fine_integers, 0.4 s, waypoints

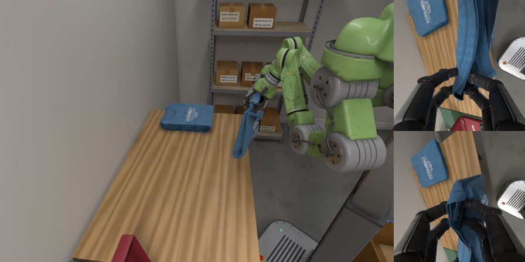R 478 -99 367, 40 17 -90, -83 -34 -44, 2, tips 19 -10 145, 18 9 144, -18 8 144, -18 -9 144. L 413 61 368, 40 16 -90, -84 -33 -44, 2, tips 17 10 145, 18 -8 144, -18 -8 144, -18 9 144. Base. Camera -34 833 868, 58 -56 -59, -70 -71 0
47803,-9863,36704,-22733,15335,-3445,240,1925,-962,14461,1842,879,14396,-1842,848,14353,-1842,-866,14388,41329,6135,36762,-22733,15393,-3516,205,1732,1015,14460,1842,-790,14385,-1842,-838,14428,-1842,921,14386,0,0,0

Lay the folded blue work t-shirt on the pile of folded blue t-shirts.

47837,-9893,36721,-22742,15315,-3464,0,1837,1092,13343,1842,-2123,12579,-1842,-2036,12644,-1842,2047,12645,41357,6121,36772,-22745,15370,-3513,19,1827,-1066,13353,1842,2103,12642,-1842,2063,12659,-1842,-1952,12729,8714,-9364,795
